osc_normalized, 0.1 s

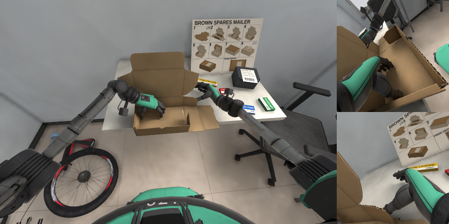R 605 -192 43, 30 88 -36, 95 -27 13, 96, tips 15 -12 123, 21 105 124, 4 106 125, -12 107 122, -27 102 104. L 483 39 17, 1 -1 -100, -7 100 -1, 78, tips 15 0 125, 21 -91 126, 4 -94 125, -12 -95 122, -28 -94 107. Base. Head -5 48. Camera 118 -6 535, 59 -6 -80, -9 -100 1

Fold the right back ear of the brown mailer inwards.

[-0.068, 0.046, 0.000, 0.000, -0.002, 0.022, -1.00, 0.000, 0.000, 0.000, 0.000, 0.000, 0.000, 0.000, 0.000, 0.000, 0.000, 0.000, 0.000, 0.000, 0.000, 0.000, 0.000, 0.000, 0.000, 0.000, 0.000, 0.000, -0.30, 0.000, 0.012, -0.006, 0.000, -0.010, -0.003, 0.000, 0.000, 0.000, 0.000, 0.000, 0.000, 0.000, 0.000, 0.000, 0.000, 0.000, 0.000, 0.000, 0.000]
